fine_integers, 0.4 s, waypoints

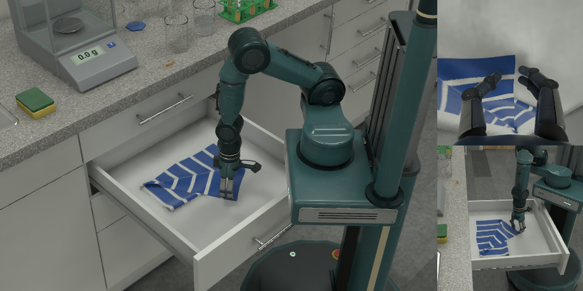R 302 -80 646, 0 2 -100, 19 98 2, 25, tips 0 -20 122, 10 19 123, -10 19 123. Camera 307 1174 1853, 2 -77 -64, -100 -2 0
30201,-7997,64650,-2993,-31206,-341,2513,0,-2037,12208,967,1922,12326,-967,1912,12342

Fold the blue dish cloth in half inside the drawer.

30175,-7925,63143,-3024,-31220,-427,2520,0,-1967,12204,967,1868,12319,-967,1858,12335
